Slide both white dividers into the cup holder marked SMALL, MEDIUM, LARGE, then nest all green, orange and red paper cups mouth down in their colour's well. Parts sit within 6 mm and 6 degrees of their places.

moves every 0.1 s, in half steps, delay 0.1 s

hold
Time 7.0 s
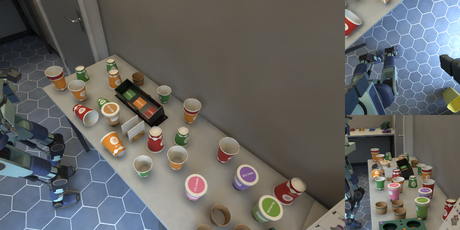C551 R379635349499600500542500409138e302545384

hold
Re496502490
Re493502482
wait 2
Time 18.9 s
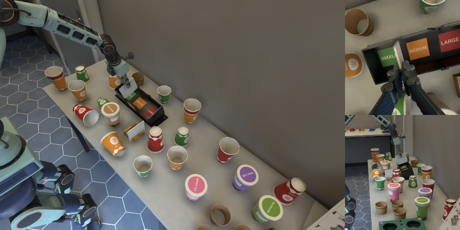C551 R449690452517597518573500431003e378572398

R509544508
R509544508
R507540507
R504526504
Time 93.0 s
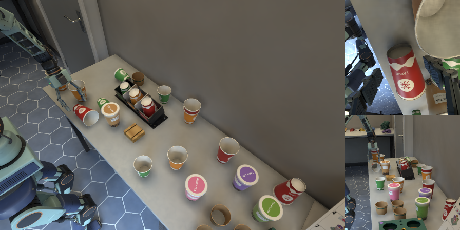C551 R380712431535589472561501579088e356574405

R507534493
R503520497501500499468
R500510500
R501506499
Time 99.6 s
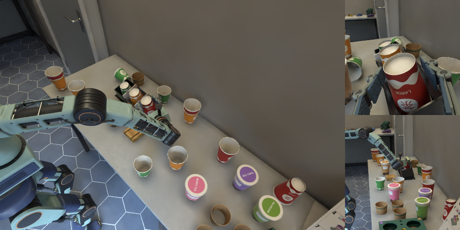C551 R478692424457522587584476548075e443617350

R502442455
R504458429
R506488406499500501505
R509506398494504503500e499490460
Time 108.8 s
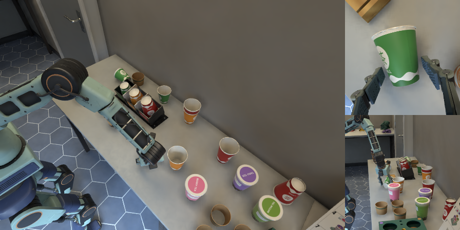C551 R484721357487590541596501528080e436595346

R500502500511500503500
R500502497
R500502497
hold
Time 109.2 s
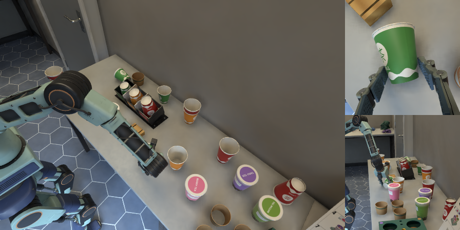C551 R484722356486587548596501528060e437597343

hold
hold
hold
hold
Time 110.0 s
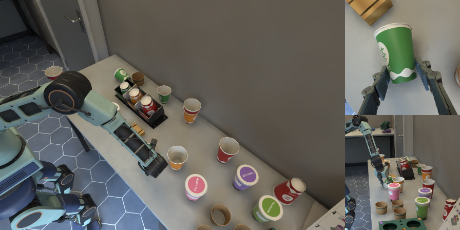C551 R484722356486587548596500528053e437597343

R500474500499500499490
R499444504496498493515e474452519
R497418509491496486500e454424528
R493404516490496482500e437408528
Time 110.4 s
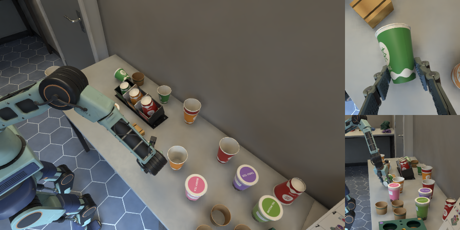C551 R484715357488587547596498528052e434591345

R489400523488496478490e423404529
R484402531487494476500e412406532
R503526494504500507500
hold
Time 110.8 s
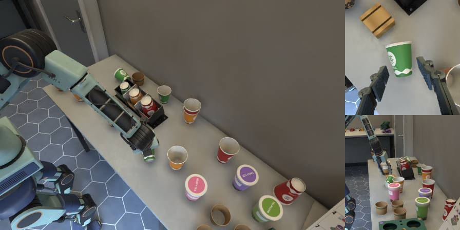C551 R482693362502592539593485532052e422574350

hold
hold
hold
hold
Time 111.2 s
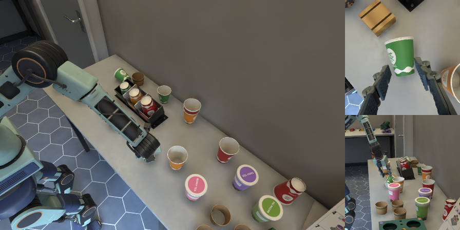C551 R483702359495590542595491530052e426578348

hold
hold
hold
hold
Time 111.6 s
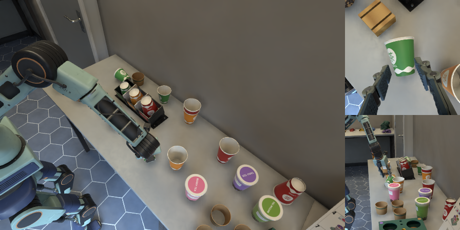C551 R483703359495590543595491530052e426579348

hold
hold
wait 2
R500490497504502504500
R504482493512502508519
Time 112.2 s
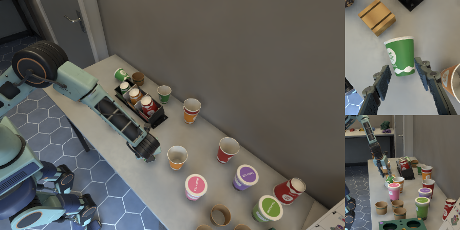C551 R483702359494590544595492530052e426579348

R508480483522502512500
R512484473529502516529
R513492469533502518500
R511502474532502519500
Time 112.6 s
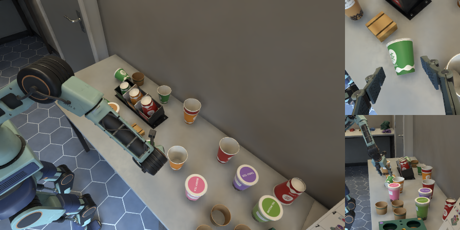C551 R486698354486579560596497527084e432587336

R504514487523502514500
R501520501513502507500
R500514506
R500506503503500500500
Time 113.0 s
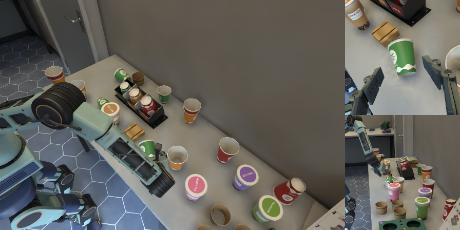C551 R486701352481570569597501526084e437596330

hold
hold
R497518506
R495538514
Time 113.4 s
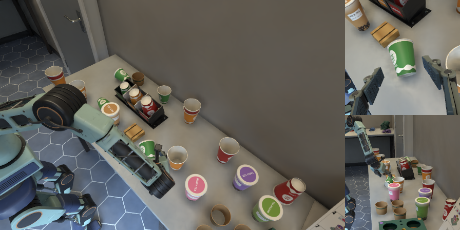C551 R486702353481570569597500526084e437596330

R493558524e514532514
R492568528e517540514
R491568527500502500500e514538511
R495554520
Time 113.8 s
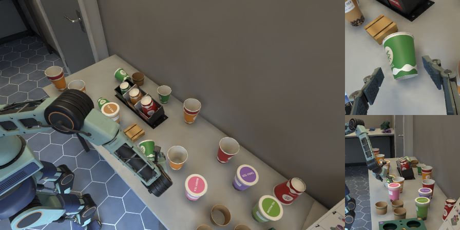C551 R484715358481569570597501526084e440603332

R498534514
R497520509499500499469
R499510504
hold
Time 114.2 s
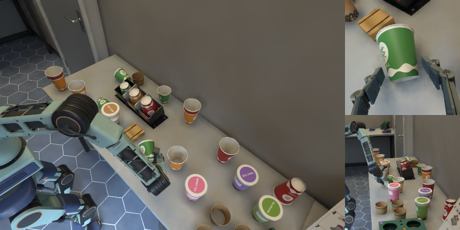C551 R484722361481569570597500526076e441607333

R500502500
hold
hold
hold
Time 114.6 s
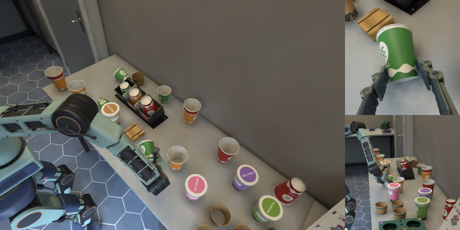C551 R484722361482570569597500525056e441608333

R500490500
R500474500499502501500
R496450504495508511500
R493430510493514521500
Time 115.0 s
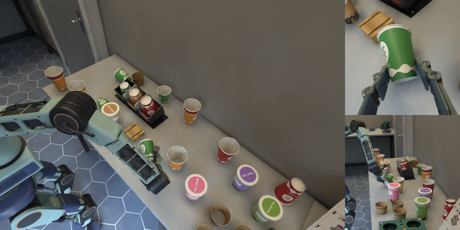C551 R484716361481570569597504522054e440603334

R489422523491516527500
R487428529489518529500
R481432537488520530500e477454542
R477438542489520529500e477460544
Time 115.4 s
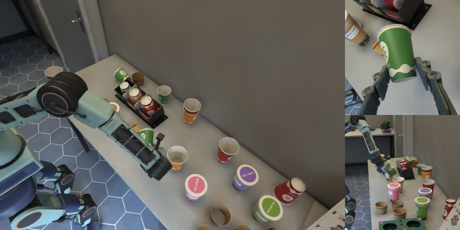C551 R481702366477571566597523509053e436594339

R476442549489518529500
R473446552489518529500
R472450553488520530500
R470452557488520530500
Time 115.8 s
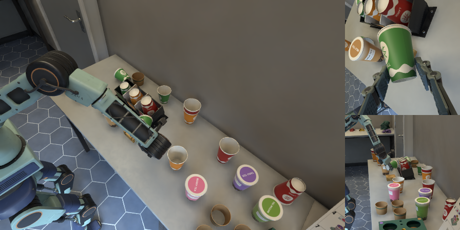C551 R476690376471571564590543492053e430585348

R469456559487518529500
R469460562487518529500
R468462563487520529500
R468464563485520527500
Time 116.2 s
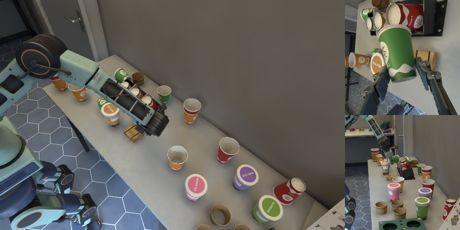C551 R468679391465571561574561472053e422577358

R468466563486520526500
R465470566485520527500e473488537
R466472567485520527500e474492539
R466474567485518527500
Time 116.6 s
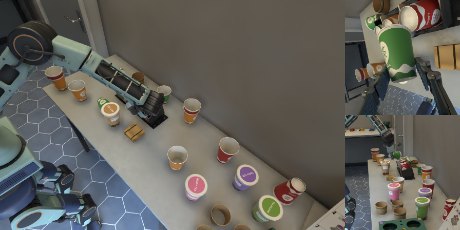C551 R461672406459570558555570454053e416574366

R468478563484518526500
R469480564484520526500
R468482566484520526500
R468484566484520526500
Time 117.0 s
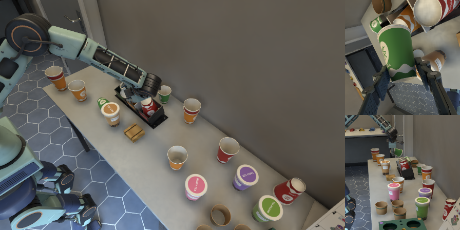C551 R455668418455570556535571440053e413573370

R468488563482520524500
R469490562482518524500
R470494560482518524500
R472496561482520524500e488514536
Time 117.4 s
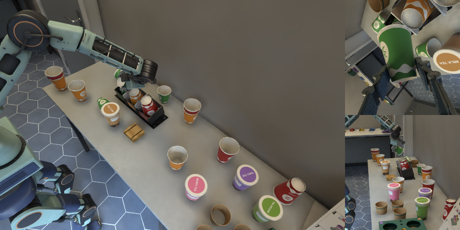C551 R447666434449568552510565425053e409574378

R472500559481520523500
R474504556481518523500
R476506554479518525500
R477512550478518523500
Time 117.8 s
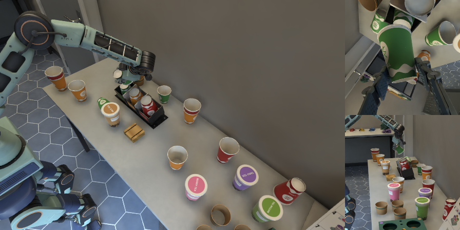C551 R442666446444566549488552416053e408579386

R478518546478520523500
R483522541481520523500
R491530533479518522500
R495534526481516520500
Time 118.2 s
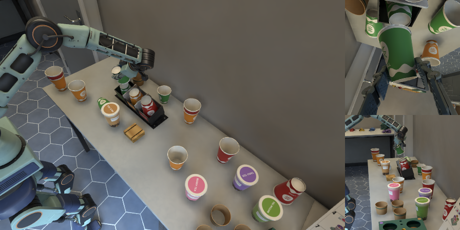C551 R438671455439564547468534412053e409586391

R498534517485512516500
R500530508492508509500
R503518503
hold
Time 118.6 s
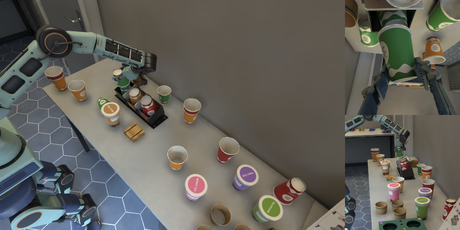C551 R438677458437563546460524412053e411592394

hold
hold
R506522503500506500500
R512548508500508500500
R516574512500506500500e516548515
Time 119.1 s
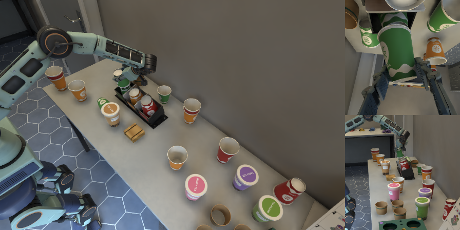C551 R439680458438563547458524413053e413594394

R517584517500504500505
R513578515
R510556510
R506536506
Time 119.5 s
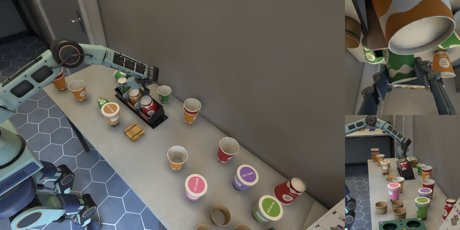C551 R442696461439562549456524414056e417607397

R504524504
R503510503
R501504501500502500509
R501504501
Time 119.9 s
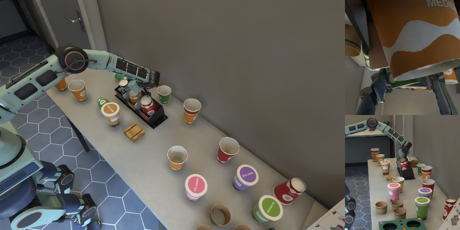C551 R443700462439562549456524414062e418609397

hold
R500502500
hold
hold
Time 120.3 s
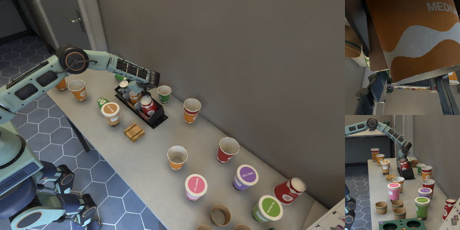C551 R443701462439562549455524414069e418610397

hold
R503484494
R505468489
R507444481494502497500
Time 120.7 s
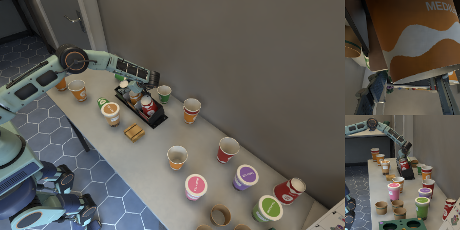C551 R443699461439562549455524414069e418607396

R504430476489502495500
R495436479483504489500e453432505
R487456485474506484504
R477468492470508482500
